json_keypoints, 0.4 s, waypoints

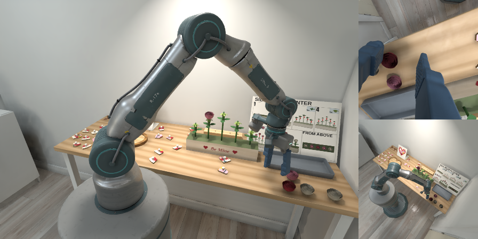R 309 -500 116, -1 -1 -100, 65 76 -1, 57. Base. Camera -381 -333 600, 87 26 -41, 27 -96 -2
{"arm": {"points": [309.4, -499.1, 235.7, 283.7, -529.0, 116.0, 333.7, -470.8, 115.3]}, "base": [0.0, 0.0, 0.000]}

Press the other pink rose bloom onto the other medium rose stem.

{"arm": {"points": [309.0, -499.1, 235.3, 283.2, -528.8, 115.6, 333.3, -470.6, 115.0]}, "base": [-4.5, -66.5, -0.002]}
